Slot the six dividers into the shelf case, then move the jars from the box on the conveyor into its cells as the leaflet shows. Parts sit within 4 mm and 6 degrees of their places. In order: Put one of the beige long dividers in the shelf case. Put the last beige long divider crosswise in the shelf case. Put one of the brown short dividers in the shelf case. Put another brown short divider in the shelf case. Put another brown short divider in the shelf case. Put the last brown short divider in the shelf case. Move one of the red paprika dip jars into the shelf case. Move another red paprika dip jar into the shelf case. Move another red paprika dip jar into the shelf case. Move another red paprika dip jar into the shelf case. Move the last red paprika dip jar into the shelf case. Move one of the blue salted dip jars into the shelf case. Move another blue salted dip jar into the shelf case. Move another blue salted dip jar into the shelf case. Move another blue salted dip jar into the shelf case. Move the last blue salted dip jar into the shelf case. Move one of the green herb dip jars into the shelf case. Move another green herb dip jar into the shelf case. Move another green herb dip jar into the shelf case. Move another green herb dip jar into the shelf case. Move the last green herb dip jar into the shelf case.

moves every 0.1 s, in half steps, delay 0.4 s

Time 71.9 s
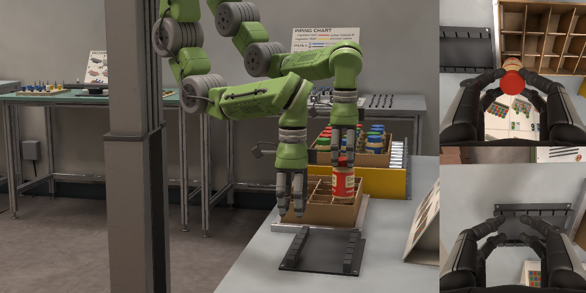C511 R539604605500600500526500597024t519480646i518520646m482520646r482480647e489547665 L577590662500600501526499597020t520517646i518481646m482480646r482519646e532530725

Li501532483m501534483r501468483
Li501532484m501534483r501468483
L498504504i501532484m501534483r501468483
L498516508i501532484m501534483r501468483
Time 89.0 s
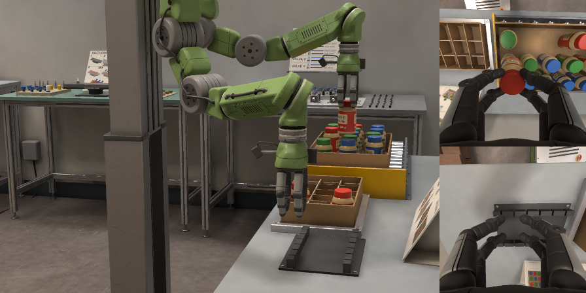C511 R539604606500600499526501597024t519480646i518520646m482520646r482480647e489547665 L597566755500600501527499596023t519518646i518479646m482481646r482518646e524525770

L463532406
L457534409
L451536413
L447536415
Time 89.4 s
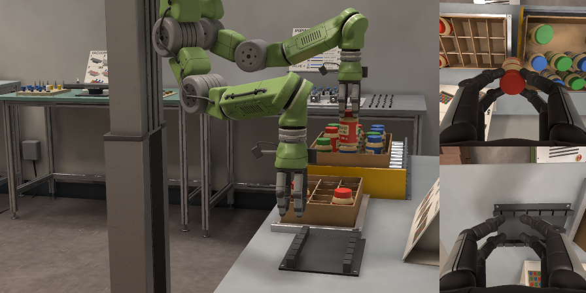C511 R539604606500600499526501597024t519480646i518520646m482520646r482480647e489547665 L593571733500600501527499596023t519518646i518479646m482481646r482518646e525529763

L441538419
L439536423
L449536439
L461534457
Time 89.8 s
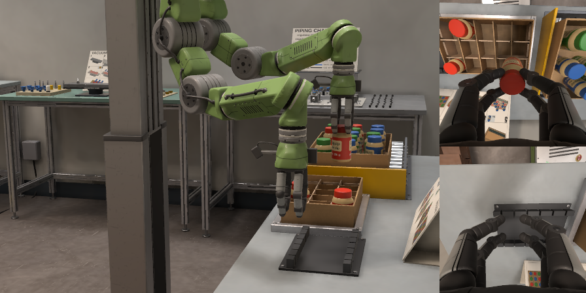C511 R539604606500600499526501597024t519480646i518520646m482520646r482480647e489547665 L584579712500600501527499596023t519518646i518479646m482481646r482518646e523534756

L476528478i501533484m501532484r501468484
L488518494
L496508502
hold
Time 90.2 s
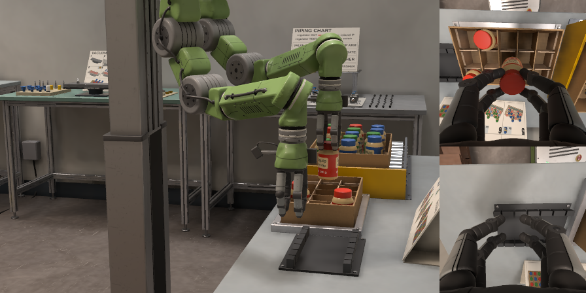C511 R539604606500600499526500597024t519480646i518520646m482520646r482480647e489547665 L572587697500600501527499596023t519518646i518479646m482481646r482518646e520538751

hold
hold
L500510504
L502524504
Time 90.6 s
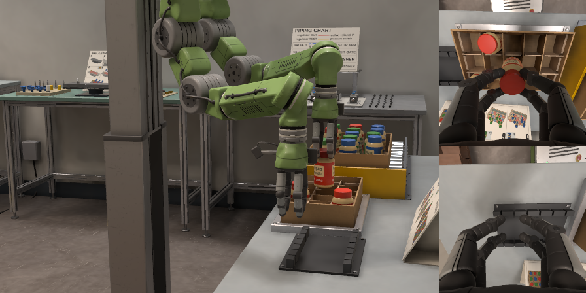C511 R539604606500600499526500597024t519480646i518520646m482520646r482480647e489547665 L570591695500600500527500596023t519518646i518479646m482481646r482518646e518540751

L502530504
L500532504
L498544504
L498552502
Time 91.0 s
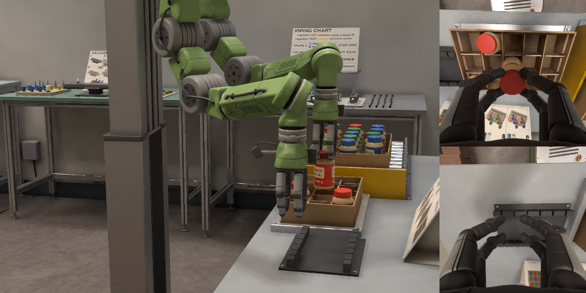C511 R539604606500600500526500597024t519480646i518520646m482520646r482480647e489547665 L570593695500600500527500596023t519518646i518479646m482481646r482518646e518541751

L498552502
L498546502
L498526502
hold
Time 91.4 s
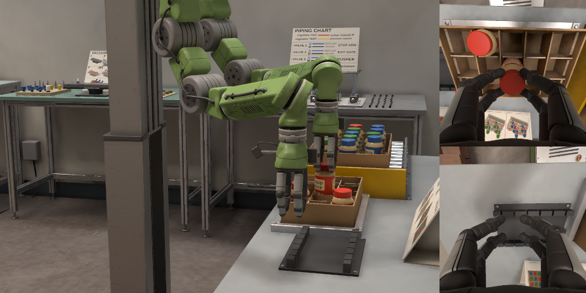C511 R539604606500600499526500597024t519480646i518520646m482520646r482480647e489547665 L571600695500600500527500596023t519518646i518479646m482481646r482518646e518543751

Li501533484m501532484r501468484
Li501533484m501532484r501468484
L498500502t499483493i501526489m501525489r501475489
Lt500494498i500509497m500509497r500491497
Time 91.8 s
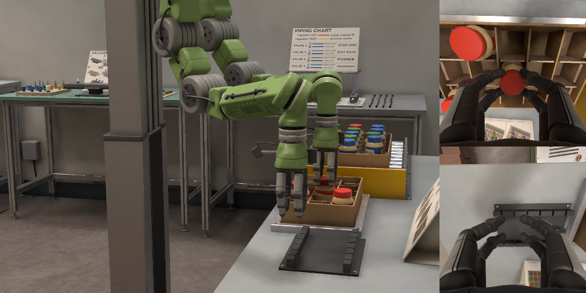C511 R539604606500600499526500597024t519480646i518520646m482520646r482480647e489547665 L571610695500600500527500596023t519518646i518479646m482481646r482518646e518545751

L498500502t500501500i500499500m500499500r500501500
Lt500501500i500499500m500499500r500501500
Lt500502500i500499500m500499500r500501500
Lt500502500i500499500m500498500r500502500
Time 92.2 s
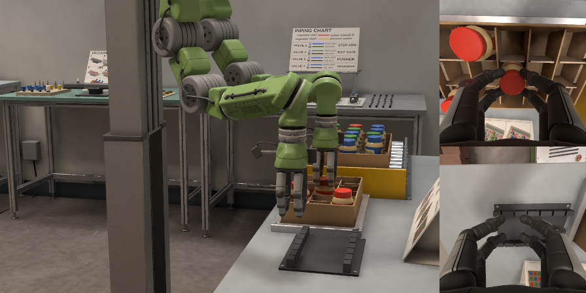C511 R539604606500600499526500597024t519480646i518520646m482520646r482480647e489547665 L571610695500600500527500596023t519518646i518479646m482481646r482518646e518545752

L500498504t499506500i500495500m500495500r500507500
L500480504t499509500i500491500m500491500r500511500
L500458508i500490500m500492500
L504442532i500496500m500495500r500505500
L509438558i500501500m500499500r500501500e492486528
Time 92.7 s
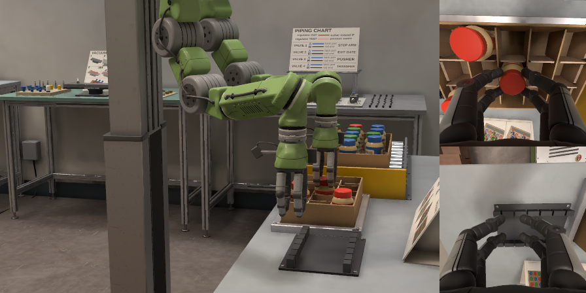C511 R539604606500600499526500597024t519480646i518520646m482520646r482480647e489547665 L571610695500600500527500596030t520522646i518476646m482478646r482521646e518545752

L515450582
L517464598
L519472604
L519474606
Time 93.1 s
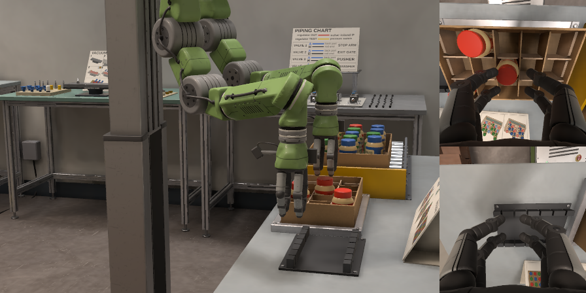C511 R539604606500600500526500597024t519480646i518520646m482520646r482480647e489547665 L571603698501600500527500596047t519530646i518467646m482470646r482530646e517544753

L519476604
L521478604
L519480606
L519482606
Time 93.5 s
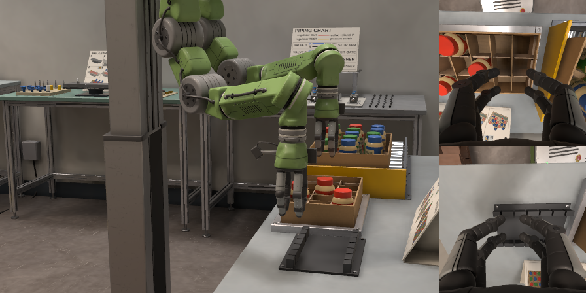C511 R539604606500600500526500597024t519480646i518520646m482520646r482480647e489547665 L576593720501600499527501596045t519530646i518470646m482470646r482530646e513543763

L519486606
L521490608
L521492608
L521492608
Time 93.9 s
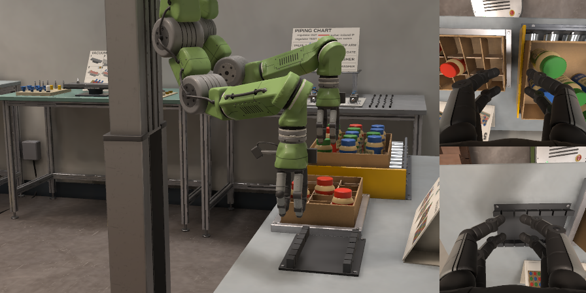C511 R539604606500600500526500597024t519480646i518520646m482520646r482480647e489547665 L580588743500600499527501596045t519530646i518470646m482470646r482530646e509542770

L519494608
L519494608
L519494608
L519496608
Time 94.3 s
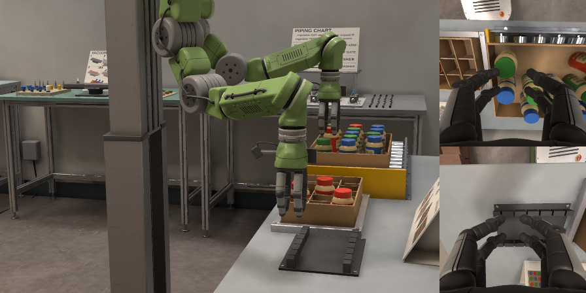C511 R539604606500600500526500597024t519480646i518520646m482520646r482480647e489547665 L585586766500600499527501596045t519530646i518470646m482470646r482530646e509540773

L521494608
L519494604e538480531
L515500590502498500500
L511506570
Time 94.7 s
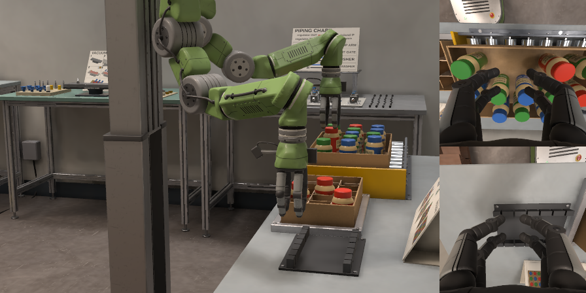C511 R539604606500600499526500597024t519480646i518520646m482520646r482480647e489547665 L589585789500600499527501596045t519530646i518470646m482470646r482530646e513538777

L505510542
L502512518
hold
hold
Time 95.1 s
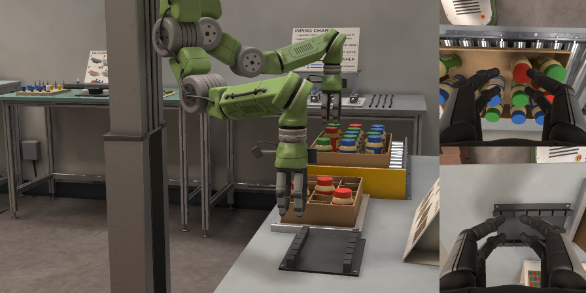C511 R539604606500600499526500597024t519480646i518520646m482520646r482480647e489547665 L593585809500600499527501596045t519530646i518470646m482470646r482530646e521535783

hold
hold
hold
L498500500
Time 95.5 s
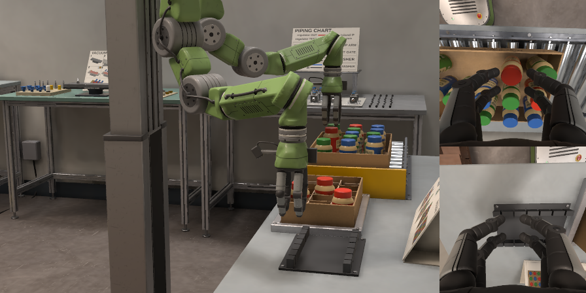C511 R539604606500600499526501597024t519480646i518520646m482520646r482480647e489547665 L594587813500600500527500596045t519530646i518470646m482470646r482530646e523535786

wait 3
L498514498t500496500i500504500m500504500r500495500
L498530496
L498534498m500504500
L498530500t500496500i500504500m500504500r500496500
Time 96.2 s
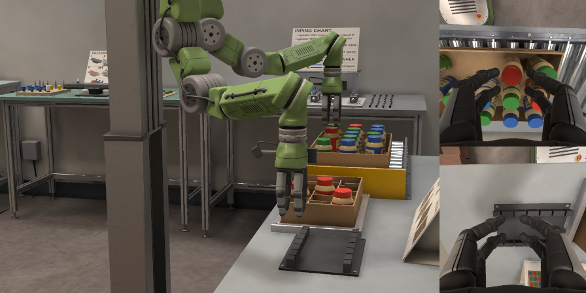C511 R539604606500600499526501597024t519480646i518520646m482520646r482480647e489547665 L594587813500600500527500596045t519530646i518470646m482470646r482530646e523535785

L498516500t500496501i500504501m500504501r500496501
L498504500m500504501r500496501
Lt500496500i500504500m500504500r500495500
Lt500495500i500505500m500506500r500494500
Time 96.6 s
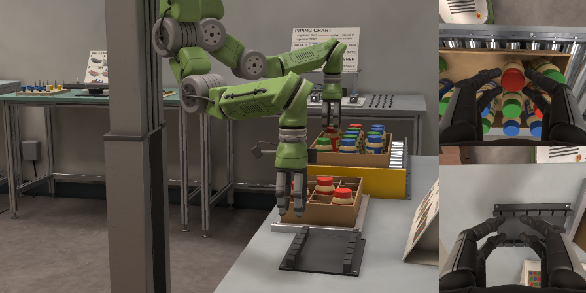C511 R539604606500600499526501597024t519480646i518520646m482520646r482480647e489547665 L594593812500600500527500596037t519526646i518473646m482474646r482526646e522537785

Lt500499500i500505500m500501500r500498500
L498498500500502500500t500496499i500506498m500507498r500492498
L498496500t500486494i500520492m500521491r500479491
L498478500t499477490i500531485m500533484r500467483
L500452500t499475488i500534482m500534482r500464480
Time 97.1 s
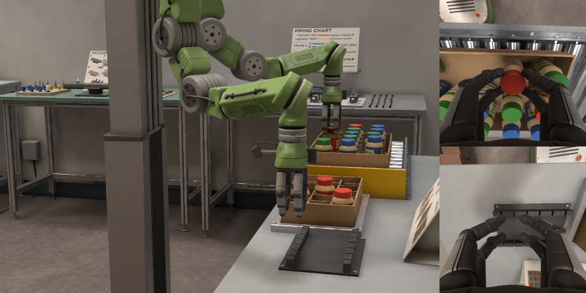C511 R539604606500600499526501597024t519480646i518520646m482520646r482480647e489547665 L594595813500600500527500596028t519522647i518478647m482478647r482521647e522538785

L502424488t499477490i500533483r500465482
L504404472
L509404452t499478490
L513416432
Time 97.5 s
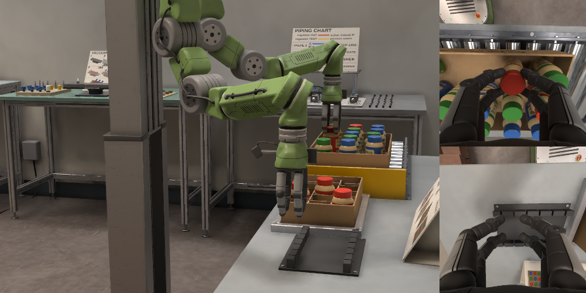C511 R539604606500600499526501597024t519480646i518520646m482520646r482480647e489547665 L594594812500600500527500596023t519520646i518480646m482480646r482519647e522537785

L517434416
L517452404e510466474
L513472396e506474470
L509488392e506490470
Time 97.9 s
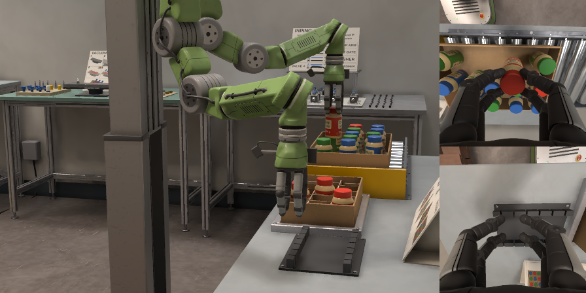C511 R539604606500600499526501597024t519480646i518520646m482520646r482480647e489547665 L595575807500600500527500596022t519518646i518480646m482481646r482519646e524531784

L505496392e504494470
L501500392e504496470
L497502392e504500468
L495504392
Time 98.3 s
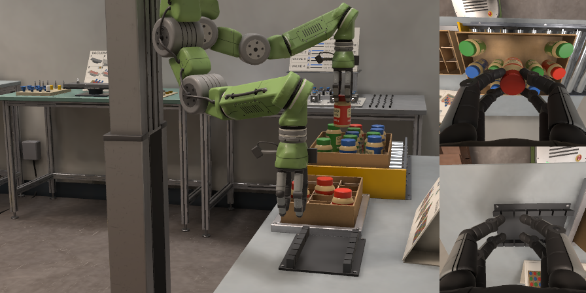C511 R539604606500600499526501597024t519480646i518520646m482520646r482480647e489547665 L599565786500600501527499596022t519518646i518480646m482481646r482519646e525524778

L491510392
L487516394
L483524398
L479534400
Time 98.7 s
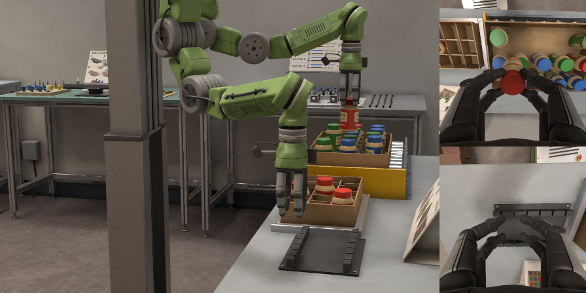C511 R539604606500600499526501597024t519480646i518520646m482520646r482480647e489547665 L600565762500600501527499596022t519518646i518480646m482481646r482519646e526524771

L477542404
L475548408
L473550410
L473550414
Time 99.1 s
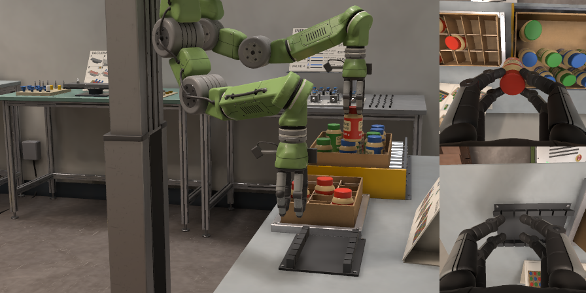C511 R539604606500600499526501597024t519480646i518520646m482520646r482480647e489547665 L598569739500600501527499596022t519518646i518480646m482481646r482519646e528527763

L477548430
L481544450
L486532474
L494518492
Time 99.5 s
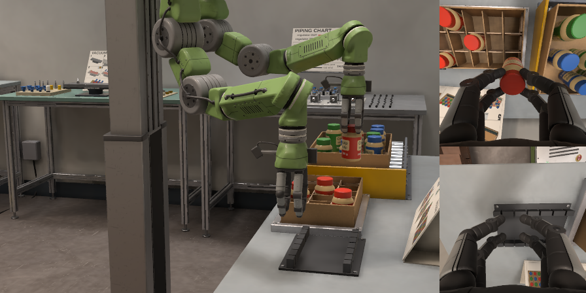C511 R539604606500600499526501597024t519480646i518520646m482520646r482480647e489547665 L593580717499600501527499596022t519518646i518480646m482481646r482519646e528533756

L498508502
hold
hold
hold
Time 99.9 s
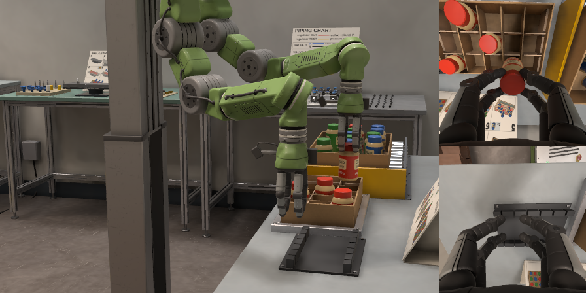C511 R539604606500600499526500597024t519480646i518520646m482520646r482480647e489547665 L589589705500600501527499596022t519518646i518480646m482481646r482519646e528536751

hold
hold
L498496504
hold
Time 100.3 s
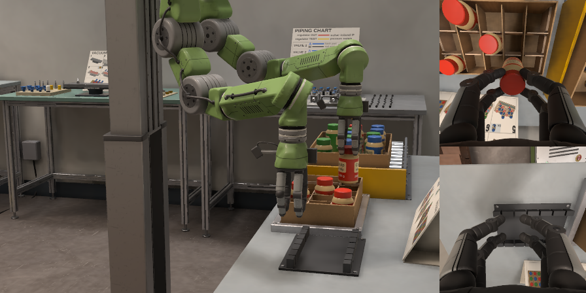C511 R539604606500600499526500597024t519480646i518520646m482520646r482480647e489547665 L588591705500600500527500596022t519518646i518480646m482481646r482519646e527537751

L500496504
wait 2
L498498502
L498504502
L500514502
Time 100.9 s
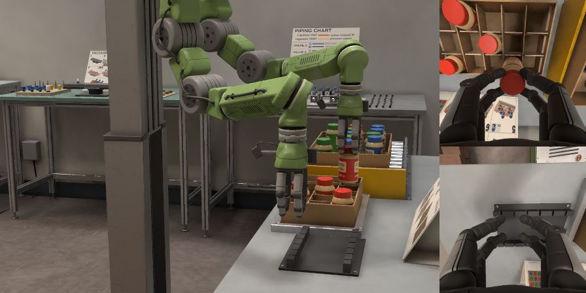C511 R539604606500600499526500597024t519480646i518520646m482520646r482480647e489547665 L589591705500600500527500596022t519518646i518480646m482481646r482519646e527537751

L500522502
L500524502
L498526504
L498528504t499479490i501534482m501533483r501466481
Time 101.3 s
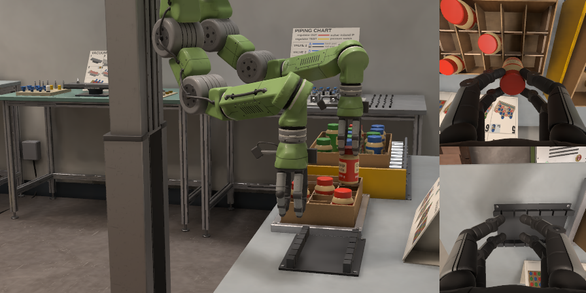C511 R539604606500600500526500597024t519480646i518520646m482520646r482480647e489547665 L589592705500600500527500596022t519518646i518480646m482481646r482519646e527537751

L498534502
L498544502
L498546502
L498542502
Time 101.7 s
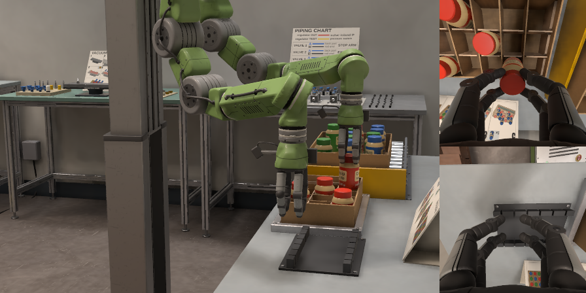C511 R539604606500600499526500597024t519480646i518520646m482520646r482480647e489547665 L589598705500600500527500596022t519518646i518480646m482481646r482519646e527538752

L498528502
hold
hold
hold
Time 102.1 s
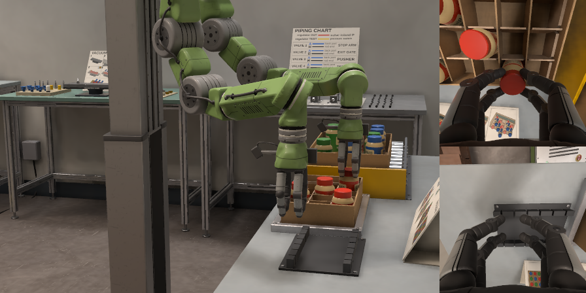C511 R539604606500600499526500597024t519480646i518520646m482520646r482480647e489547665 L589608705500600500527500596022t519518646i518481646m482481646r482519646e527540751

L498502502t499484493i501526488m501526488r501473487
Lt500494498i500509497m500509497r500490497
Lt500501500i500499500m500499500r500501500
Lt500501500i500499500m500499500r500501500
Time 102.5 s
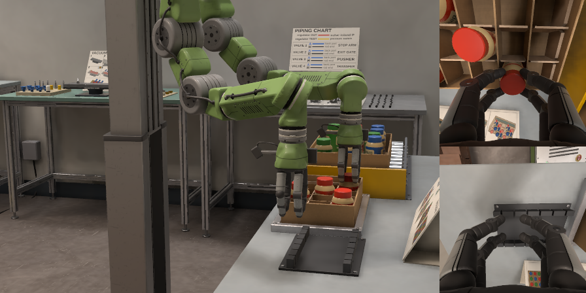C511 R539604606500600499526500597024t519480646i518520646m482520646r482480647e489547665 L589610705500600500527500596022t519518646i518481646m482481646r482519646e527541752

Lt500501500i500499500m500498500r500501500
L498498502t500502500i500498500m500498500r500502500
L498480504t499506500i500495500m500494500r500506500
L500456510t499510500i500491500m500491500r500510500
L506438532i500493500r500508500
